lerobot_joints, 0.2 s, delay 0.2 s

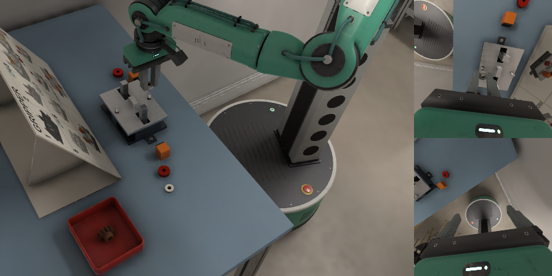R joints 19 7 -33 104 18 -115 38, 495 -80 217, 0 0 -100, 0 -100 0, 110. L joints 31 30 -53 87 42 -86 -26, 549 205 105, 0 1 -100, 93 37 1, 18. Torso joints 945. Base. Camera 692 951 889, -24 -57 -79, -96 24 12
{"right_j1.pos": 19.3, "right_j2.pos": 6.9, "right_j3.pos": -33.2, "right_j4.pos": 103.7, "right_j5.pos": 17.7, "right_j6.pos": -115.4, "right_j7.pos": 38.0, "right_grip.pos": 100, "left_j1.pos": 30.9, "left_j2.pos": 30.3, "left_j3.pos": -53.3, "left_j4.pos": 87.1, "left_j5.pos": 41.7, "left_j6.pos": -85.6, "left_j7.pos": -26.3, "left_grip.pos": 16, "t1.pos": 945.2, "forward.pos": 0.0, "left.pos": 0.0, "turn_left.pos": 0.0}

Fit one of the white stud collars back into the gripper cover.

{"right_j1.pos": 19.3, "right_j2.pos": 6.9, "right_j3.pos": -33.2, "right_j4.pos": 103.7, "right_j5.pos": 17.7, "right_j6.pos": -115.4, "right_j7.pos": 38.0, "right_grip.pos": 100, "left_j1.pos": 30.7, "left_j2.pos": 30.1, "left_j3.pos": -53.4, "left_j4.pos": 86.4, "left_j5.pos": 41.5, "left_j6.pos": -85.0, "left_j7.pos": -26.6, "left_grip.pos": 0, "t1.pos": 945.2, "forward.pos": 0.0, "left.pos": 0.0, "turn_left.pos": 0.0}
